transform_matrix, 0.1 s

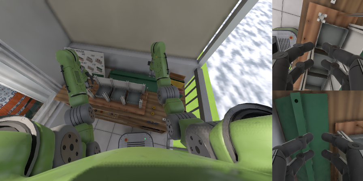R 617 -173 212, -1 -1 -100, -94 34 0, 13, tips 18 -14 147, 18 15 146, -18 14 147, -18 -15 147. L 498 327 263, 0 0 -100, 100 -2 0, 13, tips 19 14 147, 18 -14 147, -18 -15 147, -18 15 146. Base. Camera 101 -3 833, 50 -3 -87, -5 -100 0
right matrix: -0.336 -0.942 -0.009 0.617 -0.942 0.336 -0.010 -0.173 0.012 0.005 -1.000 0.212; gripper: 0.013; thumb: 0.018 -0.014 0.147; index: 0.018 0.015 0.146; middle: -0.018 0.014 0.147; ring: -0.018 -0.015 0.147
left matrix: 0.019 1.000 -0.001 0.498 1.000 -0.019 -0.003 0.327 -0.003 -0.001 -1.000 0.263; gripper: 0.013; thumb: 0.019 0.014 0.147; index: 0.018 -0.014 0.147; middle: -0.018 -0.015 0.147; ring: -0.018 0.015 0.146
base: 0.000 0.000 0.000

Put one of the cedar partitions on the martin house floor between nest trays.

right matrix: -0.352 -0.936 -0.010 0.621 -0.936 0.352 -0.018 -0.228 0.021 0.003 -1.000 0.212; ring: -0.018 -0.014 0.147
left matrix: 0.019 1.000 -0.001 0.498 1.000 -0.019 -0.001 0.327 -0.001 -0.001 -1.000 0.263; index: 0.018 -0.015 0.147; ring: -0.018 0.014 0.146
